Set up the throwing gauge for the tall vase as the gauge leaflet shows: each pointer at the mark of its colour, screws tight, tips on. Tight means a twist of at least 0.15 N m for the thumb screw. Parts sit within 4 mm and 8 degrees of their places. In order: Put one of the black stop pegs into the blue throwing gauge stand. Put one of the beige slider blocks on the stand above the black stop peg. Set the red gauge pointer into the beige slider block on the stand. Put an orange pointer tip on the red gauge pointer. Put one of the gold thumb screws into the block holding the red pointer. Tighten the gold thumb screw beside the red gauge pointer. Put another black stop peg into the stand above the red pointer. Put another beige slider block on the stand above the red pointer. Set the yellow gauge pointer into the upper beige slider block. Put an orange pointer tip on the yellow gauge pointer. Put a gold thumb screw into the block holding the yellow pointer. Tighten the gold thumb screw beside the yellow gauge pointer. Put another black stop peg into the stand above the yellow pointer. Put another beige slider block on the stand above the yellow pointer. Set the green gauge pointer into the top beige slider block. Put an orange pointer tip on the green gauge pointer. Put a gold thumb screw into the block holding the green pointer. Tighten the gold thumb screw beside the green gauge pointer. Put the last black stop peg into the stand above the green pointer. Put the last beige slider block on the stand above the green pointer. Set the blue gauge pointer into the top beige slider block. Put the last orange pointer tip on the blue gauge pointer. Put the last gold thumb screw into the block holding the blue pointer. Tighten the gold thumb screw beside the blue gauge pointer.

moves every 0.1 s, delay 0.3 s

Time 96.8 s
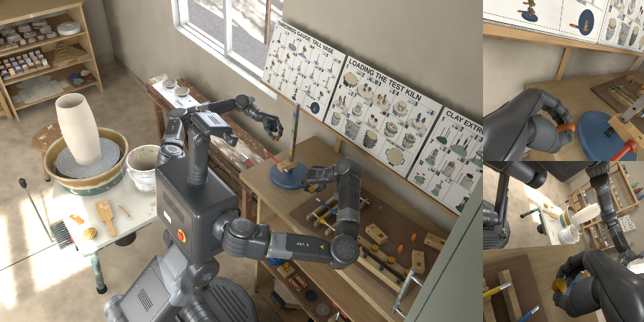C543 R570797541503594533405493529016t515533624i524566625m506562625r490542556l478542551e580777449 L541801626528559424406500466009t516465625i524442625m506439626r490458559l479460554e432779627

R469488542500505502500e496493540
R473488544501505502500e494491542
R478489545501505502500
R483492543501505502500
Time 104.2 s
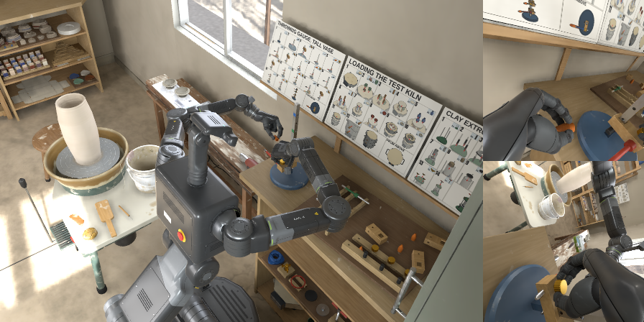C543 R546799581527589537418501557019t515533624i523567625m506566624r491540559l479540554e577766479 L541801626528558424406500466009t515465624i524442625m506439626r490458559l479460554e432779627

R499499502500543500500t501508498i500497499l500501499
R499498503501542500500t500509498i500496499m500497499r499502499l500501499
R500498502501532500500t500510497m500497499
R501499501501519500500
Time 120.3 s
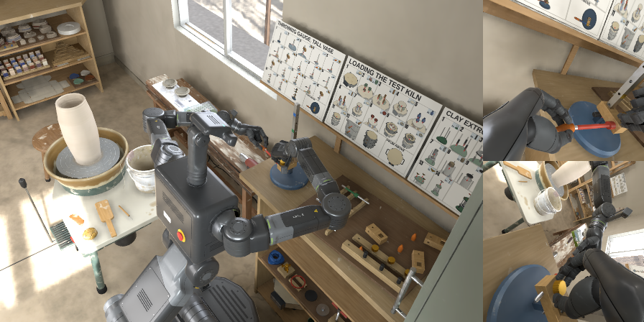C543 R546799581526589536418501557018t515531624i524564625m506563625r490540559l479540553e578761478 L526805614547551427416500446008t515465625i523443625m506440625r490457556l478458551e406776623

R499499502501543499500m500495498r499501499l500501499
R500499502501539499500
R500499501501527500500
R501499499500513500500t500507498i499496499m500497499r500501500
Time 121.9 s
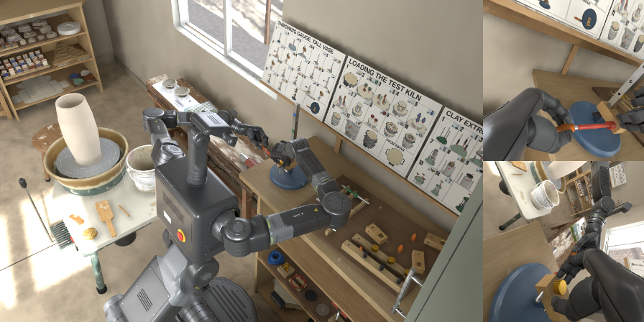C543 R546799581527589537418501557029t515525624i524571626m506567625r490541556l478542551e578759478 L526806614547551427416500446008t515465625i523443625m506440625r490457556l478458551e406776623

R502498499500450500500t500501500i499500500m500498500r500499508l501498508
R501498500500461500500t500505500i499496500m500495500r500500508l501498507
R500498500500478500500m500495500
R501499499500491499500t500504500i500496500m500494500l500500502
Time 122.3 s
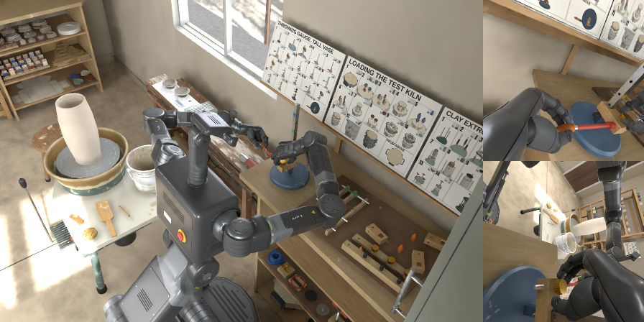C543 R547799581498589546400500496029t515525624i524569625m506568626r490540559l478540553e575771486 L526805614547551427416500446008t515465625i523443625m506440625r490457556l478458551e406776623

Rt500499500i500496500m500497500
R500499498500501499500i500496500m500499499
R500499498500505500500t500503499i500501500m500497499e503497495
R500500498500517500500t500508498i500499499m500495498r500500499l500500499
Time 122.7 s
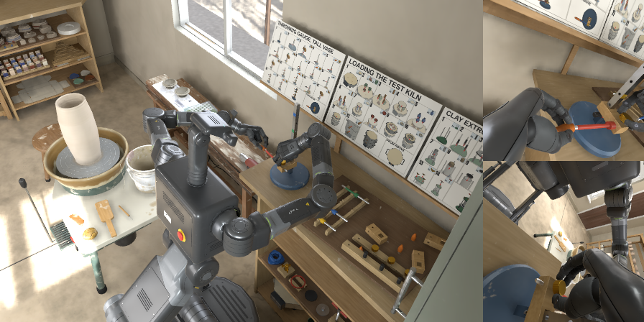C543 R546799581485589543406500467021t515529625i524566625m506564626r490541566l479539560e569771497 L526806614547551427416500446008t515465625i523443625m506440625r490457556l478458551e406776623

R499499498500531500500t501511497i499496498m500493497r500500497l501500497 Lt498491497
R497499498500540500500t501511498i499494499m500492497
R497499498500543500500t501510498r500500497l501500497e515493466
R497499499501543500500r500500497l500500497
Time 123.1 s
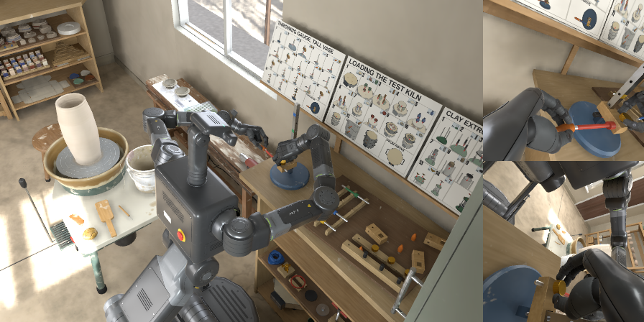C543 R546799581492589545402500482019t515530624i524565625m506563626r490541565l479539559e571770494 L526806614547551427416500446008t515465625i523443625m506440625r490457556l478458551e406776623

R497499500501543500500m499492497
R498499500501542501500r499500497l500500498
R498499500501541501500l500501498e500479497
R498499501501540500500r500501497l500501498e497489508
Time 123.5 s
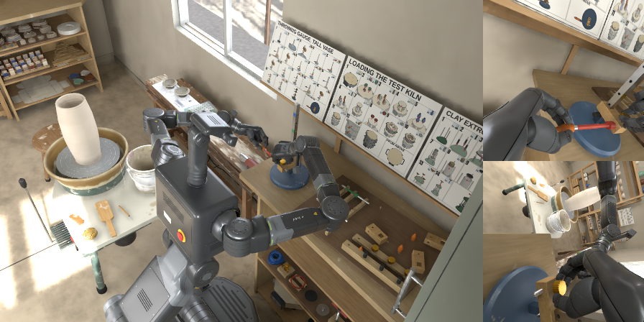C543 R546799581519589541408501540018t515531624i524565625m507563626r491541561l479539555e577768481 L526806614547551427416500446008t514465625i523443625m506440625r490457556l478458551e406776623

R498499501501541500500
R499499502501542500500t501508498i499496499m500493498r500501498l500501498
R499499502501544499500t501509497i499495498m500493497
R500499501501536499500t500506498i500497499m500495498r499501499l500501499
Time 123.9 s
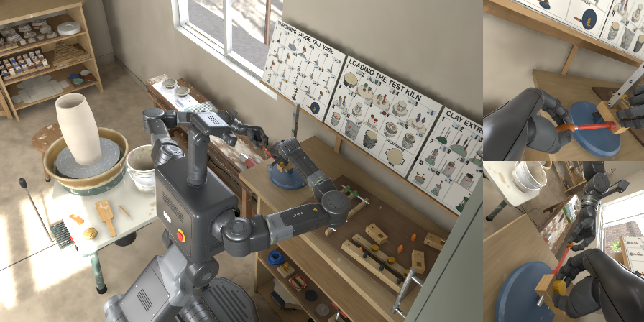C543 R546799581538589524445500584018t515531624i523564625m506562626r490541558l479540553e577760480 L526806614547551427416500446008t514465625i523443625m506440625r490457556l478458551e406776623

R500499500500522500500
R500498499500510500500t500507498r500501499
hold
hold
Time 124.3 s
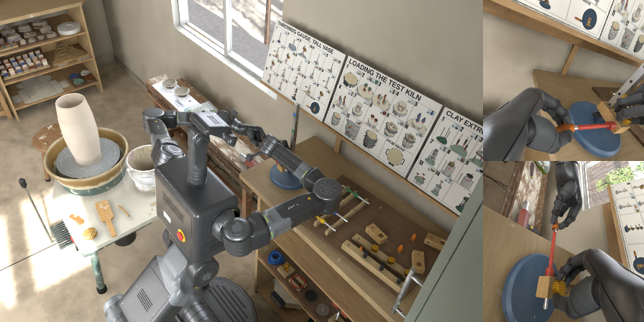C543 R546799581546589502496500600019t516530624i524564625m506562625r490542557l478541551e572757491 L526806614547551427416500446008t515465625i523443625m506440625r490457556l478458551e406776623

R500499498500500500500
hold
Rt500505499i499498500m500496499
R500499498500497500500t500502500i500499500m500499500
R500499498500492500500t500499500i500501500m500501500 L499498498
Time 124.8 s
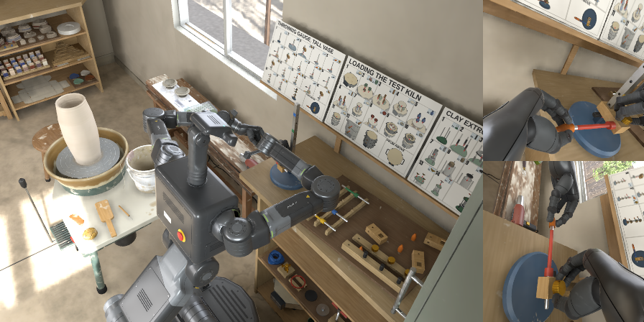C543 R546799581546589500501500600019t516530624i524564625m506562626r490543556l478541551e571756493 L526806614547551427416500446008t514465625i523443625m506440625r490457556l478458551e406776623

R501499497500476500500t500499500
R501500495500460500500t500498500i500502500m500502500e515508467
R502500495500455500500t500498500i500502500m500503500e514503466
R502498496501458500500t500498500i500503500m500503500e509503475 Lt500491497
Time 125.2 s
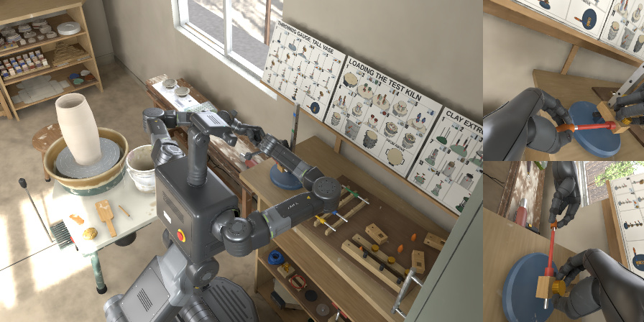C543 R546799581545589503492500600021t516528624i524566625m506563626r490543556l478541551e572757492 L526805614547551427416500446008t514465625i523443625m506440625r490457556l478458551e406776623

R501498497501459501500m500503499
R501498497500460501500t500499500m500501500
R502500497500460501500i500499500m500502500r500499502l500499501e500518503
R503499498500458500500r500499504l500499503
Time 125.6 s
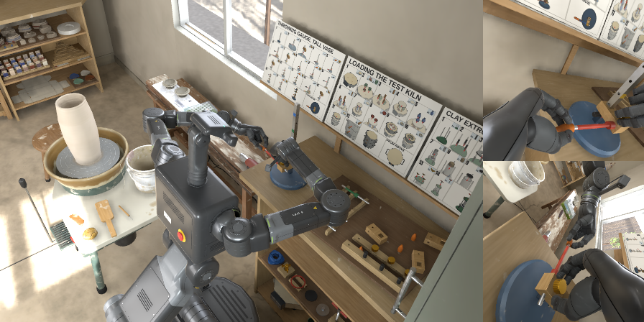C543 R546799581538589526443501582026t516527624i524569626m506566626r490543556l478541551e577759480 L526805614547551427416500446008t514465625i523443625m506440625r490457556l478458551e406776623

R503499499500455500500t499499500
R503499499500452500500
R503499499500450500500t499500500i500499500m500499500r500499507l501499506e480505545
R502499499500459501500t500505500i500495500m500494500
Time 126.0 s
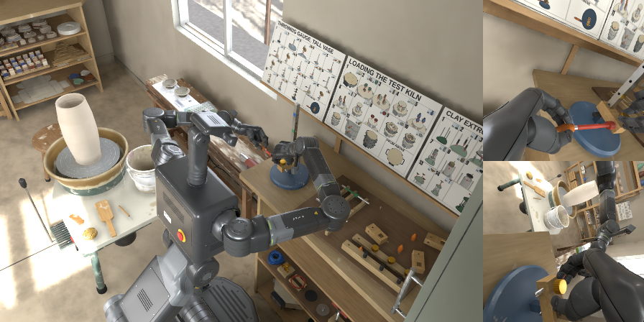C543 R547799581515589543405501531028t516526624i524569625m506569626r490541559l478540553e577766480 L526805614547551427416500446008t515465624i523443625m506440625r490457556l478458551e406776623

R500498499500475500500i500495500
R500499498500490499500t500505500i500494500m500494500
R501499498500497499500t500504500i499500500m500500499
R501499498499501500500t500503499i499497499m500497498
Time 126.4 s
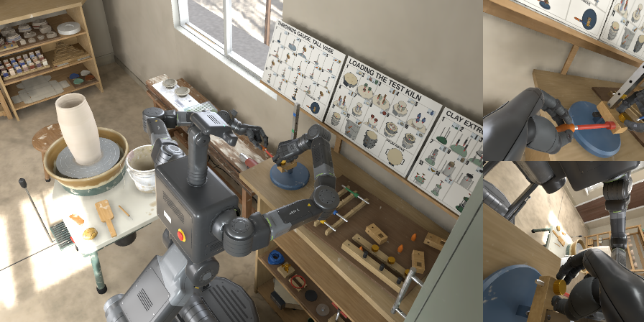C543 R547799581488589544403500474026t515526624i524567626m506567626r490540565l479539558e571769495 L526805614547551427416500446008t515465624i523443625m506440625r490457556l478458551e406776623

R500499498499505500500t501507498i499495499m500495498r500500498l500500498
R499499498500515499500t501510497i499493498m500492498r500500497e509500484
R498499498500530499500r500500497l501500497
R498499498500540500500t501510497r500500497e518497462
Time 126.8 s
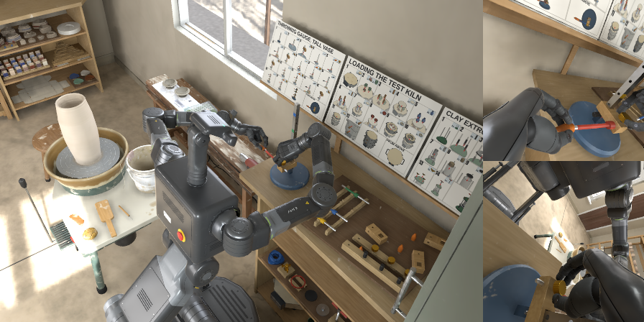C543 R546799581485589543406500467020t515530624i524565626m506564625r490541566l479539559e569769497 L526805614547551427416500446008t515465624i523443625m506440625r490457556l478458551e406775623

R498499498501543500500m499494497r500500497l501501498
R498499499501542500500r500500497l500500498
R498499499501542500500r500500497l500500498
R498499500501541501500e504471485
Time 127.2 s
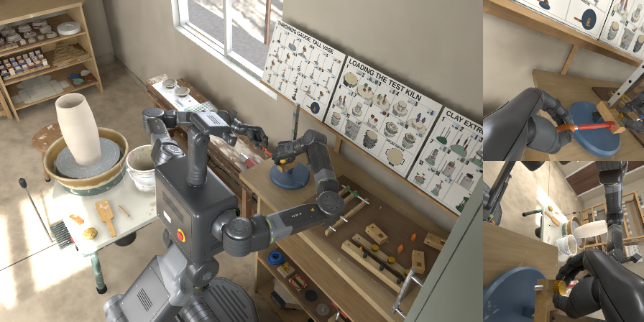C543 R546799581505589545400501509018t515531624i524564626m507563626r490540562l479539556e574769487 L526805614547551427416500446008t515465624i523443625m506440625r490457556l478458551e406775623

R498499500501539500500i499493498m500494498r500501497l500501498
R498499500501538500500e497483505
R499499501501540500500
R499499501501542500500r499501498l500501499e491494523
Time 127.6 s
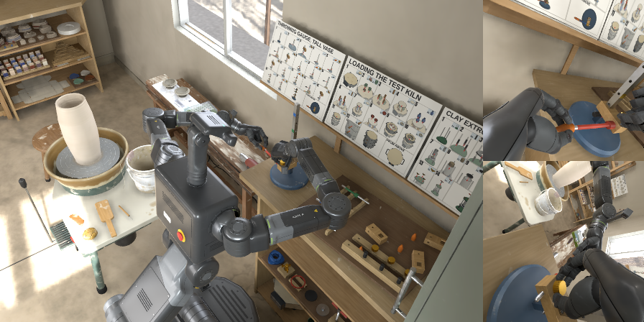C543 R546799581528589535421500562018t515531624i524564625m506563625r490540559l479540554e578761478 L526805614547551427416500446008t515465624i523443625m506440625r490457556l478458551e406776623

R500499501501543499500
R500499501501539500500
R500499501501527500500
R501499500500513499500t500506498i500496499m500497499r500501500
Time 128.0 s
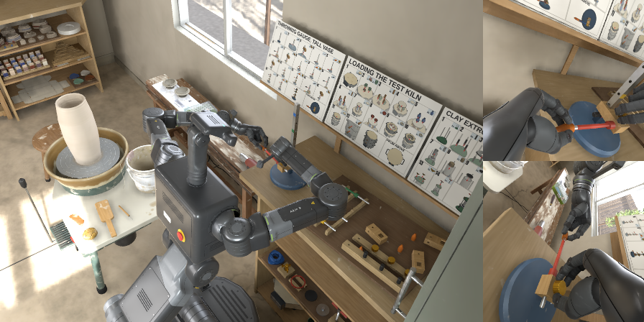C543 R546799581543589515467500594018t515531624i524564625m506563625r490542557l478541552e575755483 L526805614547551427416500446008t515465624i523443625m506440625r490457556l478458551e406776623

R501499498500502499500t500502500i500499500m500499500r500501500
R501499497500491500500t501500500i500501500m500501500r500499500
R501500496499472500500t500499500i499502500m500502500r500499500e512504476
R501500495499458500500t500498500i500502500m500503500e515508468
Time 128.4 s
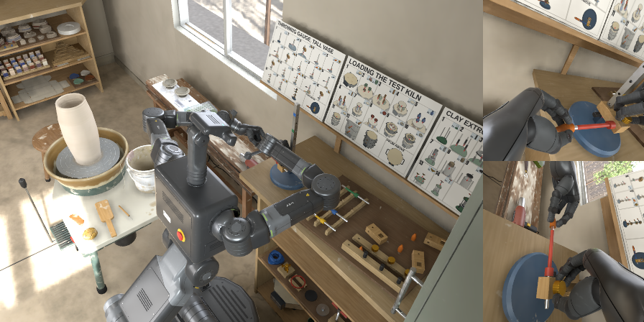C543 R546799581546589501499499600019t515530624i524564625m506563625r490542556l478541552e571753492 L526805614547551427416500446008t515465624i523443625m506440625r490457556l478458551e406776623

R501499495500455500500t499498500i500502500m500503500e513504468
R501499496501458501500t500498500i500502500m500503500e509506476
R501498497501460501500
R501498498501462501500t500499500e504525495
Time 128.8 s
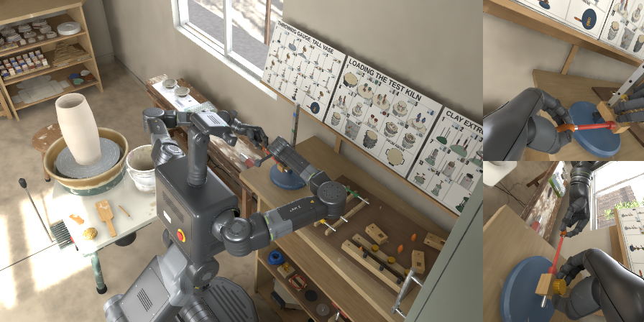C543 R546799581542589517460501591024t516528624i524568626m506566625r490541556l478541552e575754484 L526805614547551427416500446008t515465624i523443625m506440625r490457556l478458551e406776623

R501498498501461501500i500499499e500539506
R503499498500458501500
R503499497500454500500i500497499
R503498499501451500500t500499500i500499500m500501500r500499502l500498502
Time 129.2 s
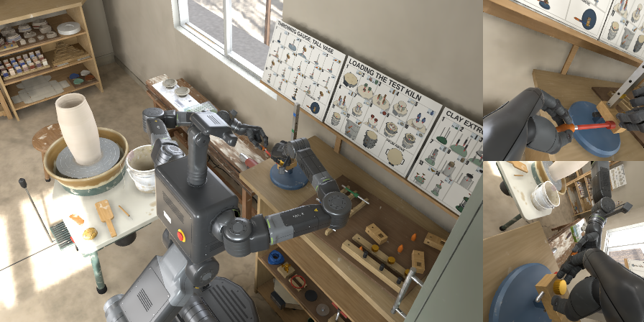C543 R546799581526589537418501557028t516526624i524571626m506568625r490541556l478541552e578760477 L526805614547551427416500446008t515465624i523443625m506440625r490457556l478458551e406776623

R502498500500450500500t499500500i500501501m500499500r500499506l501498506e480500545
R501499500500462500500t500504500i500497501m500499500r500499509l501498508
R501498500500478500500i500496500
R501498499500491500500t500504500i500494500
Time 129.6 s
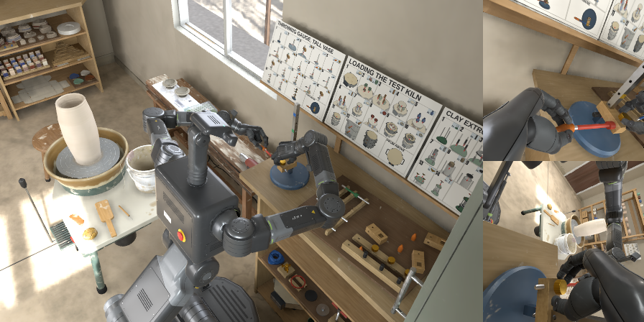C543 R547799580497589545400500494028t515526624i524569625m506568626r490541558l478540553e574771487 L526805614547551427416500446008t515465624i523443625m506440625r490457556l478458551e406775623

R500498498500497499500t500504500i500494500
R500499498500502499500t500501500i500499500
R500499499500505499500t500503499i499498499m500497499l500500499
R499499498500517500500t501508497i499496498m500495498r500500498l500500498e510500483
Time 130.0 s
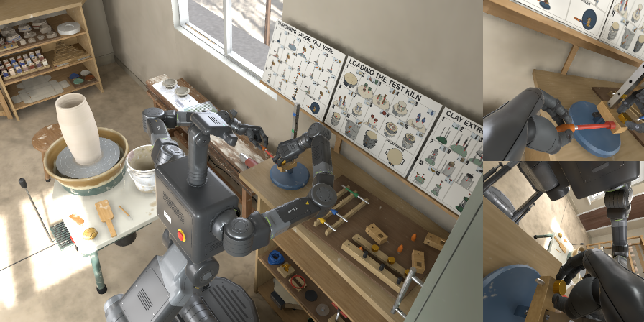C543 R546799581484589543406499465022t515530624i524565626m506567626r490540566l479539560e569770498 L526805614547551427416500446008t515465624i523443625m506440625r490457556l478458551e406776623

R498499498500531500500t501510497i499493498m500494498r500500497l501500497
R498499497500540500500r500500497
R497499498501543500500m500496499r500500497l501501497
R497498499501542500500r500500497e511485471
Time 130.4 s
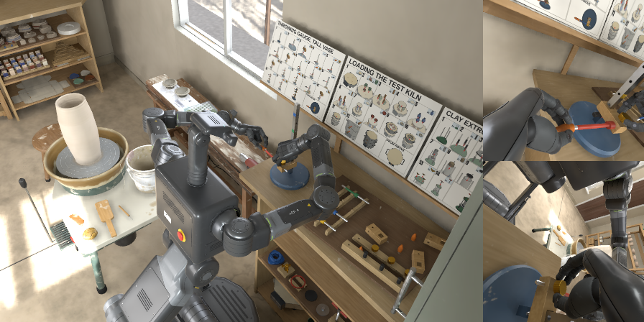C543 R546799581492589544402500481019t515531624i524565625m506565625r490540565l479539559e571770495 L526805614547551427416500446008t515465624i523443625m506440625r490457556l478458551e406776623

R497498500501541500500r500500497l500500498
R498498500501541500500r500500497l500500498
R498499500501540500500e500479497
R499499501501540500500r500501497l500501498e497488507
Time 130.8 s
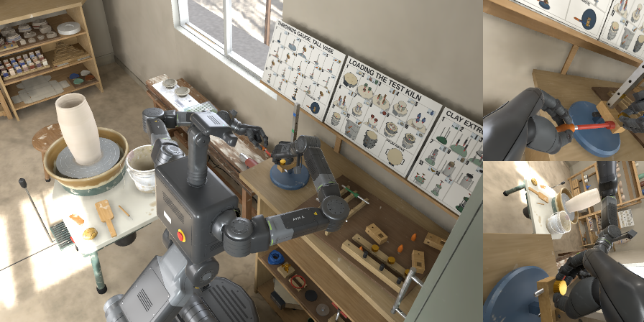C543 R546799581518589541408501539019t515531624i524565625m506565625r490540561l479540555e577768481 L526805614547551427416500446008t515465624i523443625m506440625r490457556l478458551e406776623

R499499502501542500500
R499499502501543500500t501506499i499495499m500498499l500501498
R500499502501543500500r500501499l500501499
R501499502501537499500t501507498r500502499
